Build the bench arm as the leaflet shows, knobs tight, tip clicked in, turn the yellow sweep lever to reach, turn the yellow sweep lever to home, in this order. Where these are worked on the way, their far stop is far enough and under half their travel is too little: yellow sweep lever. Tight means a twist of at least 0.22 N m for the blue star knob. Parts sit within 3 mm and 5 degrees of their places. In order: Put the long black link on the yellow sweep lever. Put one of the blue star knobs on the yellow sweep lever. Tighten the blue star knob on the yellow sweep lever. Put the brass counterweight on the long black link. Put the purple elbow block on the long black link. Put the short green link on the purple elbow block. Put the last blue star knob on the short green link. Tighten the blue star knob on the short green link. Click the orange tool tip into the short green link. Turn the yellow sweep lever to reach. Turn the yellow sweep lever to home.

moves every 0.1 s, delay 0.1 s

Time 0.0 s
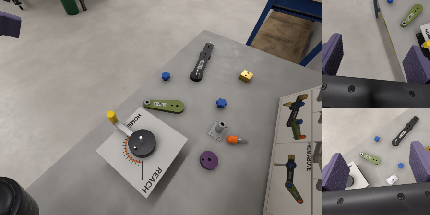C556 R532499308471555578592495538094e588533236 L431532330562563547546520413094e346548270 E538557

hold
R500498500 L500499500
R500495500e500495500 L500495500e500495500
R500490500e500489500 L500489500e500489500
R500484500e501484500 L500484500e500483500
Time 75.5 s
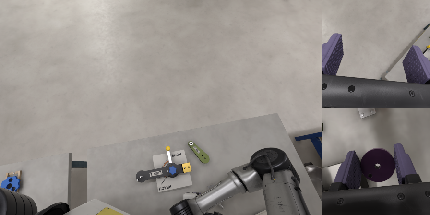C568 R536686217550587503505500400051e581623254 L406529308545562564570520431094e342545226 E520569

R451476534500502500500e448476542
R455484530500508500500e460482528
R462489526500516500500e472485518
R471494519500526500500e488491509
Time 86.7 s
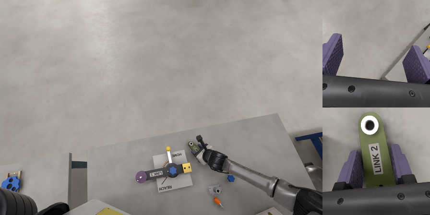C568 R550721273470589534576500565043e610625219 L406529308545563564570520431094e342545226 E520569

hold
hold
R500490500
R500478500500499500500
R499463500500496500500
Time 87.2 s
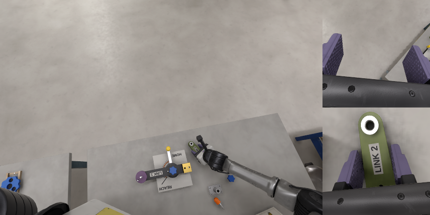C568 R550719273470589534576500566043e612623219 L406529308545563564570520431094e342545226 E520569

R497452499500492500500
R493445497500484500500e521459515
R490443493500477501500e519451524
R485445491500473501500e513450529
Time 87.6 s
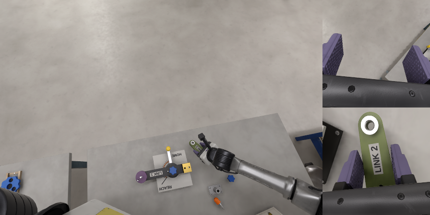C568 R548699272465589529564500577043e621607223 L406529308545563564570520431094e342545226 E520569

R481450487499471500500
R474455484499470500500
R470461481499471500500e495473526
R464468476500470500500
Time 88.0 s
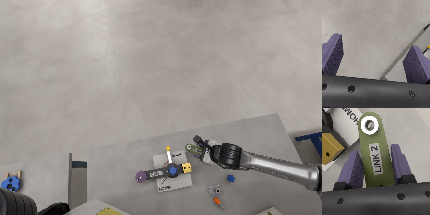C568 R539678266456589513528500596043e622591235 L406529308545562564570520431094e342545226 E520569

R459476473500470500500
R456485473500470500500
R454492471499471500500
R454497470499471500500e458503544
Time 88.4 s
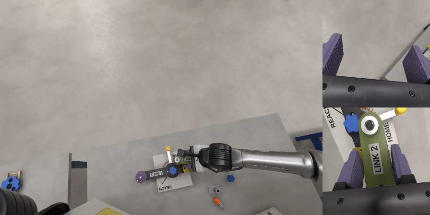C568 R522670255455589493485500599043e612589250 L406529308545563564570520431094e342545226 E520569

R455500471500471500500e451504544
R455501471500471500500e445506542
R454502470500472501500e441509537
R454504471499477500500
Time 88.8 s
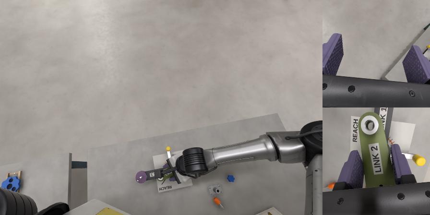C568 R503670243462589475446500584043e589592267 L406529308545563564570520431094e342545226 E520569

R457507474500484500500
R468511480500491500500
R481513488500496500500
R493509496
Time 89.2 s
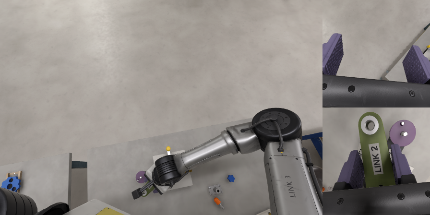C568 R487674233468589468429500571043e572600272 L406529308545563564570520431094e342545226 E520569

hold
hold
hold
R487500497
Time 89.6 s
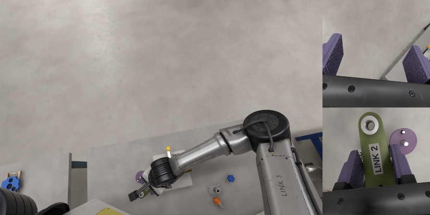C568 R486675233468589468429500571043e571601272 L406529308545563564570520431094e342545226 E520569

R474501495
R463500493e465512504
R462500492e463511503
R464501492e467516498
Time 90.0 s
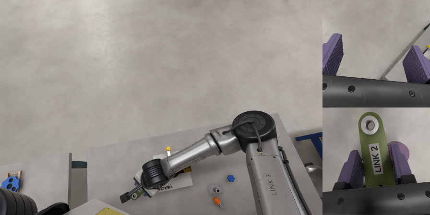C568 R475676231468589468429500571043e559606273 L406529308545563564570520431094e342545226 E520569

R468503494e478524490
R480506496e488522490
R492509498
R500511500
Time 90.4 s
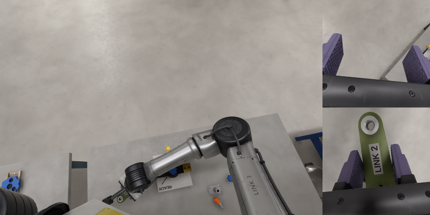C568 R464678228468589468429500571043e552613270 L406529308545563564570520431094e342545226 E520569

R501510501
R500506500
hold
hold
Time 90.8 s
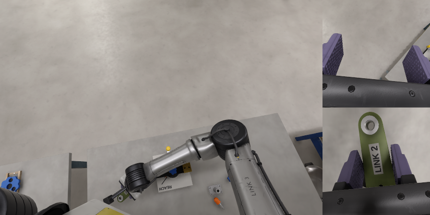C568 R464681228468589468429500571043e552615269 L406529308545563564570520431094e342545226 E520569

R500507500
R500514500e503513491
R500515500e505517488
R500510500e505514489
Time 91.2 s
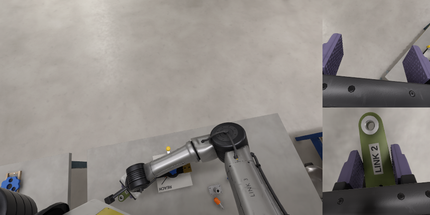C568 R464685228468589468429500571043e553619266 L406529308545563564570520431094e342545226 E520569

hold
R500501500
hold
hold
R500501500500500500514
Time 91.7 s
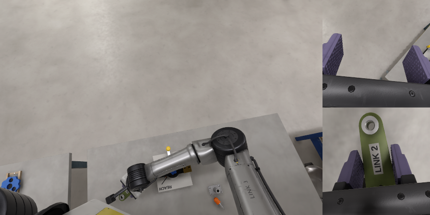C568 R464687228468589468429500571043e554621265 L406529308545563564570520431094e342545226 E520569

R500501500500500500512
hold
hold
hold
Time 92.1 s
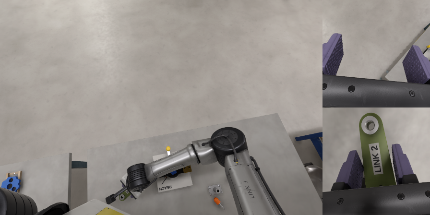C568 R464687228468589468429500571055e553621265 L406529308545563564570520431094e342545226 E520569

hold
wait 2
R501487500
R503475500500500500505
R513473502
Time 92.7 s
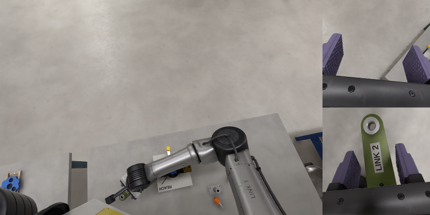C568 R464682228468589468429500571055e555619266 L406529308545563564570520431094e342545226 E520569

R527481502500499499500
R545490502501497499500
R558498503503496498500
R566504504504494496500e550476497
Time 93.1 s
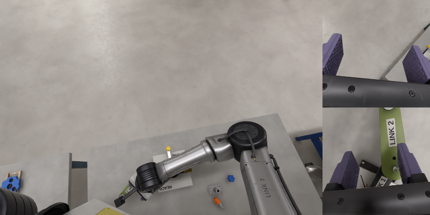C568 R481677229471590469427500568060e570612267 L406529308545562564570520431094e342545226 E520569

R568507504505492495500e549475494
R568508504506491495500e557488478
R569509503507491495500e564498462
R568509503506491495500e564502451
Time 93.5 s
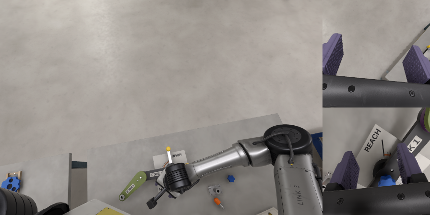C568 R513680231481595475418499558060e593606258 L406529308545562564570520431094e342545226 E520569

R568509505507491495500e560498446
R568509505507491495500e555493443
R568510504507491495500e549490440
R567512505507491495500e543490437
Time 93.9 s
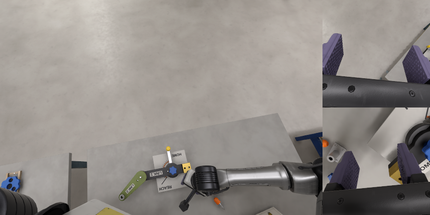C568 R538683232489598481412499548060e617603234 L406529308545562564570520431094e342545226 E520569

R567513504507492496500e535485443
R567515504508492496500e529483445
R566518505508491496500e522484451
R563523504507491497500e515488458
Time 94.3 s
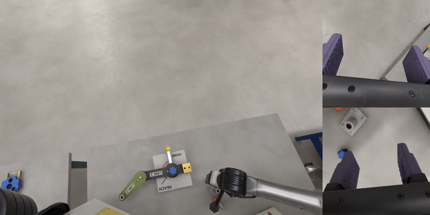C568 R569691234497600492406500535060e629597211 L406529308545562564570520431094e342545226 E520569

R561528505507492498500e509494464
R554535504506494498500
R544541502504496498500
R526538502503498499500
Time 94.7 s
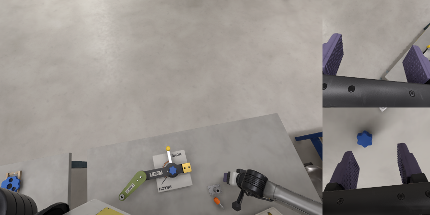C568 R589704235499600499404500528060e631597202 L406529308545563564570520431094e342545226 E520569

R512530502
R503517500
hold
hold
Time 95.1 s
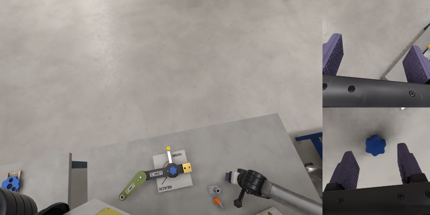C568 R592712235500600500404500528060e629601203 L406529308545563564570520431094e342545226 E520569

hold
R500512500
R500523500500500500472
R499526499
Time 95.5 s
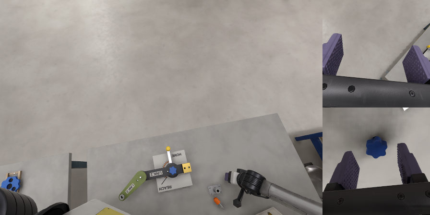C568 R592718235500600500404500528060e628604205 L406529308545563564570520431094e342545226 E520569

R500520500
R501512500
hold
hold
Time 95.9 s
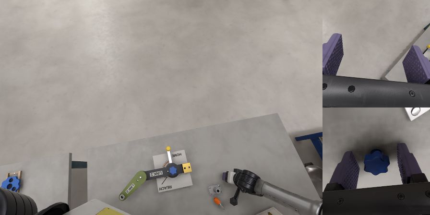C568 R592723235500600500404500528060e626608206 L406529308545563564570520431094e342545226 E520569

hold
R500500500500500500468
hold
hold
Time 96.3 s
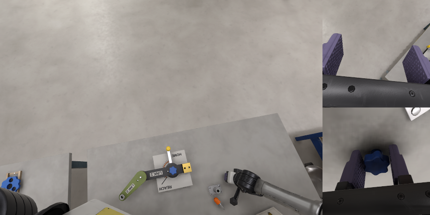C568 R592722235500600500404500528034e626608206 L406529308545563564570520431094e342545226 E520569

hold
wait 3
R499490500
R498478500500499500500
R495463500500497500500
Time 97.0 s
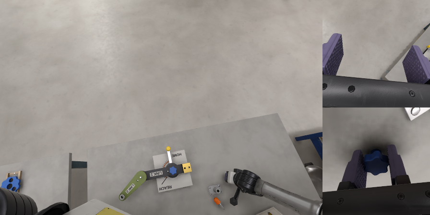C568 R592720235500600500404500527034e627605205 L406529308545563564570520431094e342545226 E520569

R488455501500494500500
R475452501500489500500e509477499
R463455501499483500500e504486506
R452462502499477500500e499499510
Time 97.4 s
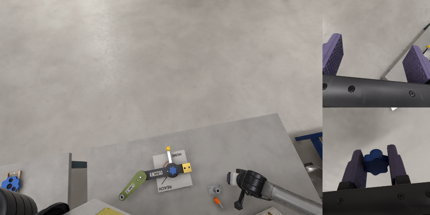C568 R584701236500600500401500516034e631596203 L406529308545562564570520431094e342545226 E520569

R447468502500473500500e494508518
R443474502500472500500
R442478502500472500500
R440482502500472500500
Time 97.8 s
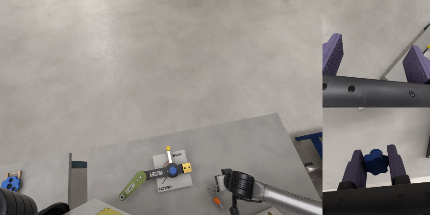C568 R562688237500600500402500478034e627601215 L406529308545563564570520431094e342545226 E520569

R440485502500472500500
R439487502500472500500
R439489502499472500500
R438490502499472501500
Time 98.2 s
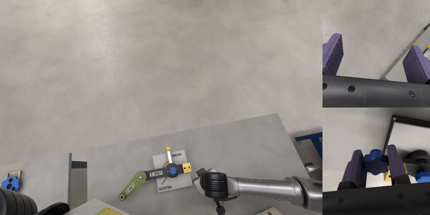C568 R537682238500600500419500441034e611609238 L406529308545563564570520431094e342545226 E520569

R438491503500472501500
R439493502500472500500
R438494502500472500500
R438495502500474500500
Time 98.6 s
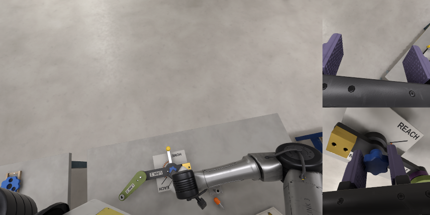C568 R512679239500600500450500414034e586614258 L406529308545563564570520431094e342545226 E520569

R439496502500476501500
R441496502500481501500
R445496501500487500500
R457497501500493500500
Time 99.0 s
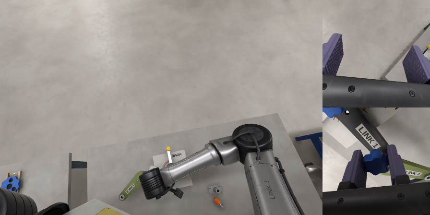C568 R486677240500600500479500402034e559615268 L406529308545563564570520431094e342545226 E520569

R470498501e472505500
R486499501
R495500500
hold
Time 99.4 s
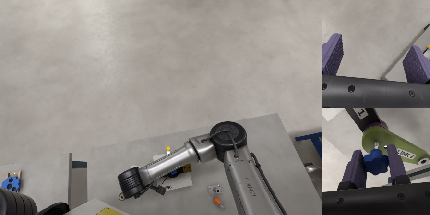C568 R475676240500600500483500401034e551617268 L406529308545563564570520431094e342546226 E520569

hold
R501504500
R501508500
R501509500
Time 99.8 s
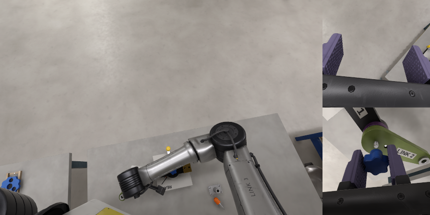C568 R476678240500600500483500401034e551617268 L406529308545563564570520431094e342546226 E520569

R500508500
R500509500
R500511500
R500508500
